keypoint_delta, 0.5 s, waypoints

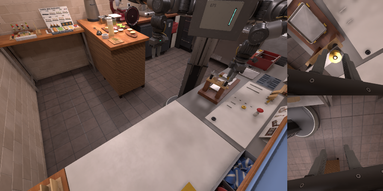R 90 398 799, 0 100 0, -72 0 -69, 42. L 590 491 661, 0 100 0, -24 0 -97, 37. Base. Camera 1580, 0 71 70, 100 0 0

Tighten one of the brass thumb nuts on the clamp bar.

R500500500 L501500500524501539473500462 B500500500
